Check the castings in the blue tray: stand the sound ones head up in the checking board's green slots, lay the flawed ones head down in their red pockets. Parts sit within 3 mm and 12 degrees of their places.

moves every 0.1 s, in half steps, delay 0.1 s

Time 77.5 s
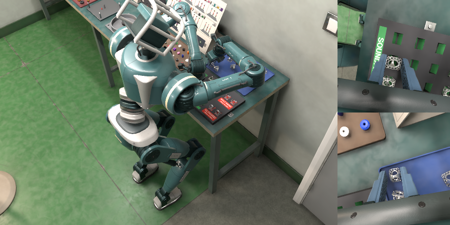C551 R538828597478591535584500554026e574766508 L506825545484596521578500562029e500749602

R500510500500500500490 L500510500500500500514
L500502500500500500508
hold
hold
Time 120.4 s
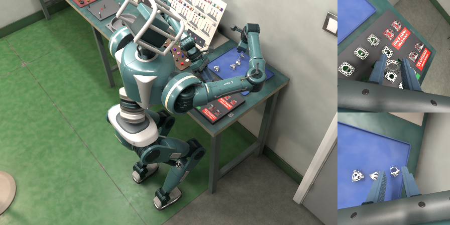C551 R579815605492593536533468589030e572770512 L532812540543578454445483418029e482766634

R531548518468458471500 L494538444539556497500
R520536510475468479500 L496532467530544499500
R509520504486482488500 L498518486516524499500
L500506496504510500500
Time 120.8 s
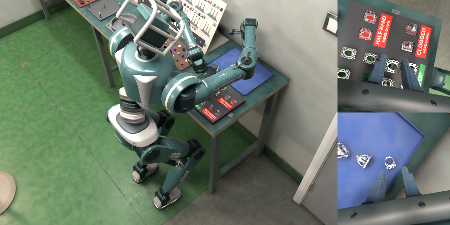C551 R584822608500598518507482598030e567769524 L531819532531587461422499437029e491762624

L500500500500502500500
L500498500
hold
hold
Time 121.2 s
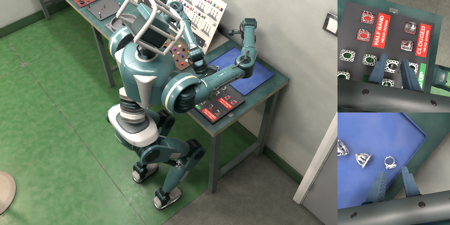C551 R584823608501599517506483598030e566769526 L531819531530587461421500439029e492761623

L502502501493498496500
R500502500 L503506499488498492500
R500516500501502498500 L501516498488500492500
R500530500 L501522498493500496500
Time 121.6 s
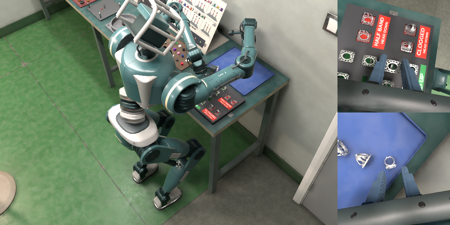C551 R584823608501598517506483598030e566769526 L532820531534584457422500438029e490763625

R500534500500502500500 L500526500
R500530500 L500524500
R500520500 L500518500
R500510500500500500488 L501508498500500500514
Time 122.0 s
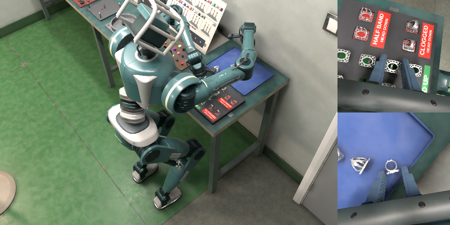C551 R584830608501598517508483598030e566772526 L532825531534582455422499438029e490768626

L500502500500500500508
hold
R500502500
R500500500 L500498500
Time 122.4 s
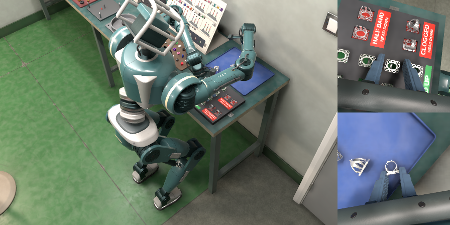C551 R584830608501598517508483598022e566773526 L532826531534582455422499438037e490769626

R500490500500500500495 L500490500
R500478500500502500500 L500478500
R496462494496514507500 L497462505498494504500
R489452486490532515500 L492450516497484510500
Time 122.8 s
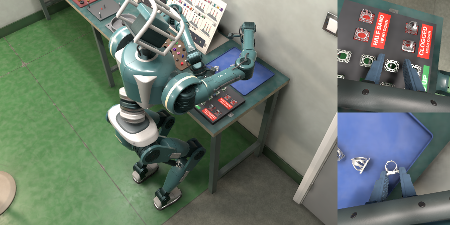C551 R584827608501599517509483598022e566772526 L532822531534582455422499438037e490767626

R469454467479554523500 L480446548493470519500
R451464446470570530500 L468448582491458527500
R438474431461578530500 L456452607491452531500
R433480424457580528500 L449456616492452530500e398474575
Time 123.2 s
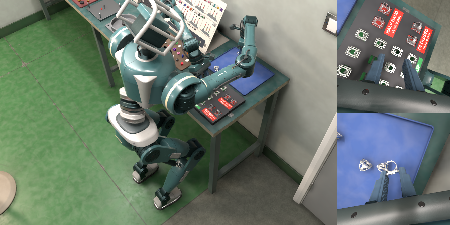C551 R576819599487599503550504587022e566768525 L526811544532585458440484421037e482761633

R426482419453580523500 L446460623493452528500e382476571
R423486413448580519500 L447462625493452528500e373482562
R421490412444576514500e516494463 L447464625494454526500e370490550
R423492413439574510500e515480465 L447466625495456524500e368494537
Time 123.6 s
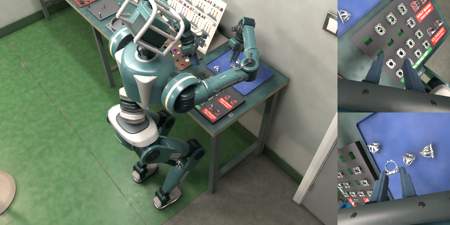C551 R561815582468593482584536540022e569768519 L515802569529588463475470408037e459757648

R423494413435572506500e512484466 L444468626495456524500
R423500413432568502500e512494468 L445468624496458522500
R425502413430564497500e512504468 L447468625496458522500
R429506418428562493500e509506473 L446466627496460521500
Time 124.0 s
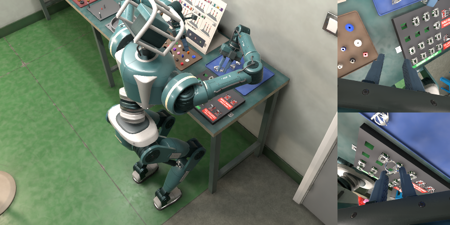C551 R545814564451579462587542475022e572765512 L503795595525591468509464407037e431756653

R435512428425556489500 L448468624497462519500
R445516439428548489500 L452470615498464517500
R461518456440536490500 L460474594499472515500
R479518474455526491500 L470480570499480511500
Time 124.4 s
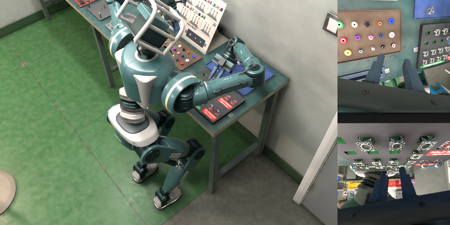C551 R533817550439559447571510430022e574766508 L492788619522593471537464414037e412758652

R492512489474512494500 L486490538
R496506498490504497500 L495496515501496503500
L499500502502498501500
L500500500
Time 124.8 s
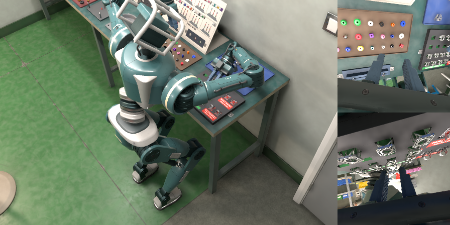C551 R531819548436552443565496424022e573768509 L489786626521594472544465417037e408759651

hold
R497504496504500496500
R496510494508500493500
R496518494508500493500
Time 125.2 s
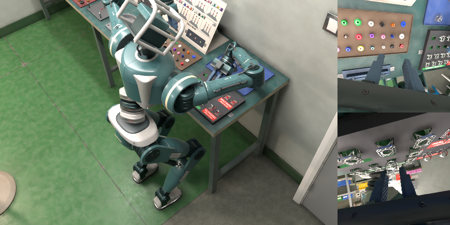C551 R531820548437555444565496424022e573767508 L489786626521594472544466417037e408759651

R499524497506500496500
R498526499
R500522500
R500514500
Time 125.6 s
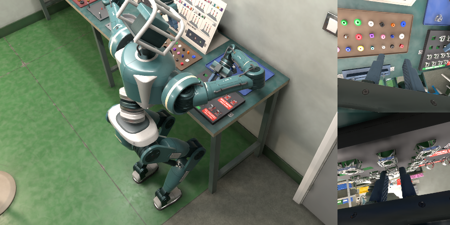C551 R530824547439558446565498424022e574769507 L489786626521594472544466417037e408759651

R500508500500500500514
R500504500500500500508
hold
R500500500
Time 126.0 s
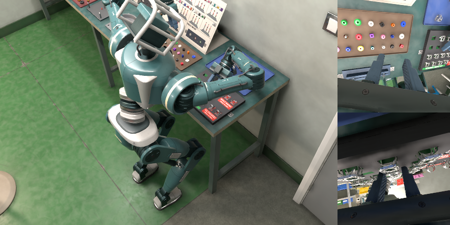C551 R530826547439558446565497424030e574770507 L489786626521594472544466417037e408759651

R500498500
R500490500
R500478500
R504462506510496498500
R513452515522488495500
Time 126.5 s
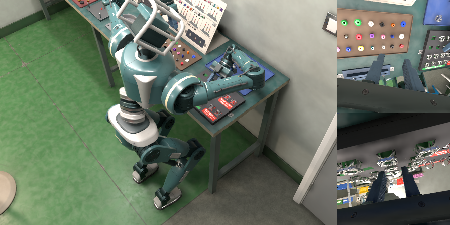C551 R530823547439558446565498424030e574769507 L489786626521594472544466417037e408759651

R536458540541476494500e497458501
R560470568556464490506
R576486589563456485500
R583498597563450482500
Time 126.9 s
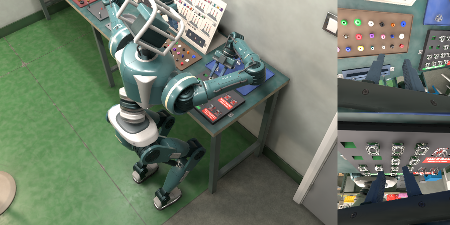C551 R539815557453577458579516441036e574761507 L489787626521594472544466417037e408759651

R587510599560446478500
R587518599554444476500
R580526591550442471500
R571534582544444470500
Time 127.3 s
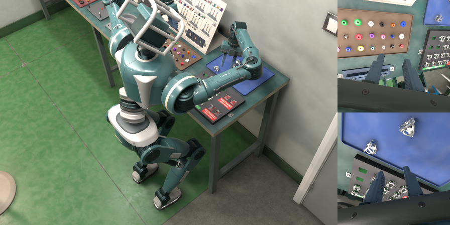C551 R557817578479596481597518483036e571759513 L489786626521594472544466417037e408759651

R551536559534454472500e497504510
R531534536524466478500
R513522515513482487500
hold
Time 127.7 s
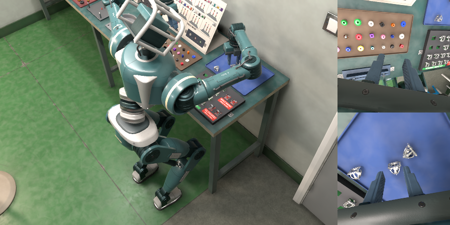C551 R566823589499600499599501515036e571760515 L489786626521594472544466417037e408759651

hold
R500502500500500500500
hold
R500502500
R500514500
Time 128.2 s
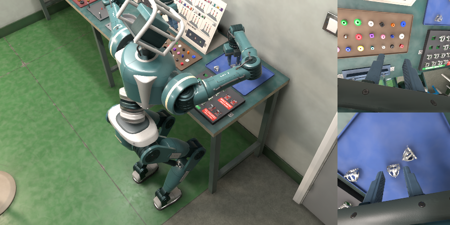C551 R567824589500600500599500516036e571761515 L489786626521594472544466417037e408759651

R500528500499500502500
R500534500
R498530499
R498520499
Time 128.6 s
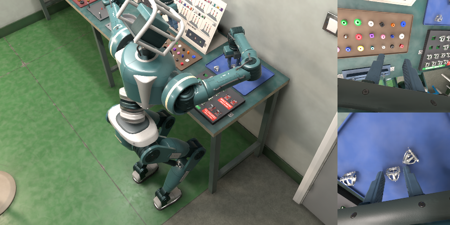C551 R567829589499600500599501516036e571763515 L489786626521594472544466417037e408759651

R500510500500500500487
hold
hold
hold
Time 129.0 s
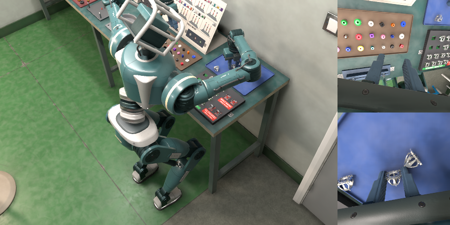C551 R567832589499600500599501516028e571765515 L489786626521594472544466417037e408759651

R500498500 L504500497500500500494
R500488500 L521496481498500499500
R500476500 L545490460496498498500
R497456496505496503500 L573482434493496496500e571472511
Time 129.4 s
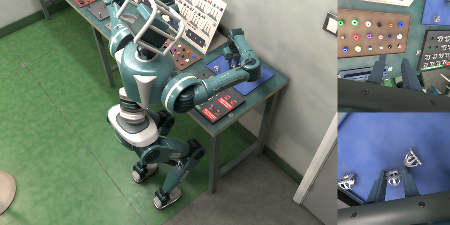C551 R566830589499600500599501516028e571764515 L492786623521593472544465417031e410759651

R493438492513492509500 L592478414489494495500e592466508
R479410479527482518500 L602474403487492494500e605462501
R462390463540474527500 L604474402486492493500
R446378451550468529500 L604474402486492493500
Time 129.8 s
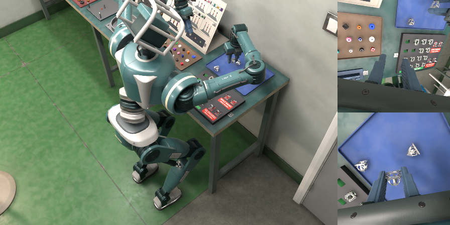C551 R563815586491599513596506526028e573760507 L511781606525590466547457423031e428752652

R435378446555466529500 L602478403486492493500
R432388448558466527500 L601482405484492492500e599480471
R433404455559470525500 L594488410484492492500e590484467
R442436473553476520500 L576498428486492493500e570494472
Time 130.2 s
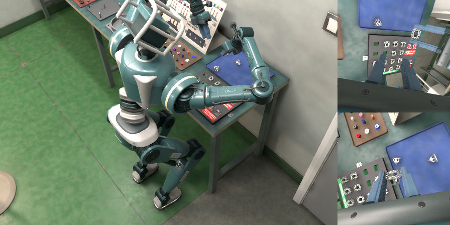C551 R550791575467583545586507551028e576761481 L532777586531585458549447430031e451747648

R458468490540482513500 L554508446489494495500
R477492502522490509500 L529508474493496496500
L512504490
L503500499499500497500
